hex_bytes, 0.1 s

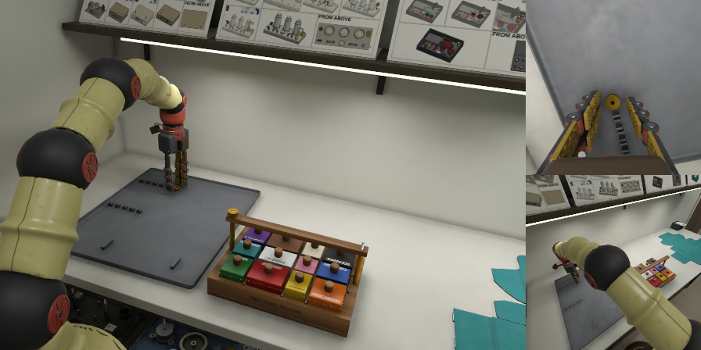R -247 650 1210, 0 100 0, -50 1 -87, 42. Base. Camera 1545, 3 45 89, 100 -6 0

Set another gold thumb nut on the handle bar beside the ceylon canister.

7FF7FC804800800800BF1800800800
